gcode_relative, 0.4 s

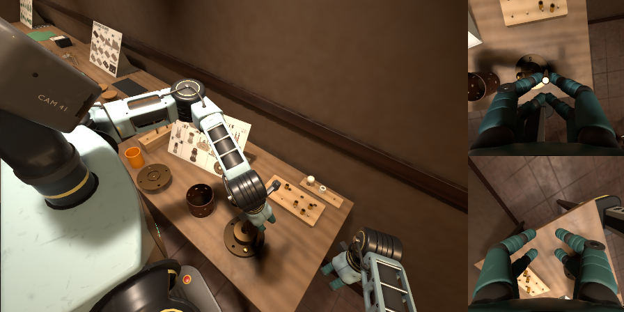R 480 -328 190, 0 0 -100, -96 29 0, 28, tips 18 -22 131, 19 22 131, -19 22 131, -19 -22 131. L 385 -90 266, 31 2 -95, 5 -100 0, 4, tips 19 10 131, 19 -10 131, -19 -6 130, -19 4 130. Base. Camera 132 -285 857, 42 55 -72, 81 -59 2

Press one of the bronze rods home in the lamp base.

T1 G91 G1 X0.0 Y0.0 Z0.0 A0.0 B0.0 C0.0 S27.5
T2 G91 G1 X-0.3 Y-0.1 Z-9.6 A0.0 B0.0 C0.0 S0.0
